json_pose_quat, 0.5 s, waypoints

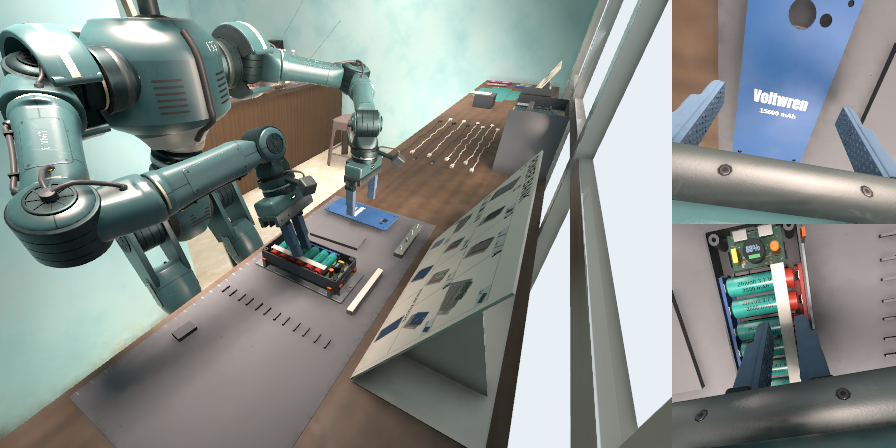R 429 -59 71, 33 1 -94, 5 -100 1, 20. L 424 216 43, 0 0 -100, -4 -100 0, 100. Base. Camera 754 -465 462, -43 72 -54, 85 52 2
{"right": {"position": [0.429, -0.059, 0.071], "rotation": [0.001, -0.985, -0.028, -0.167], "gripper": 0.020}, "left": {"position": [0.424, 0.216, 0.043], "rotation": [0.001, -1.000, 0.018, 0.000], "gripper": 0.100}, "base": [0.000, 0.000, 0.000]}

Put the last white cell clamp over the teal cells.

{"right": {"position": [0.494, -0.044, 0.072], "rotation": [0.044, -0.922, -0.368, -0.117], "gripper": 0.044}}
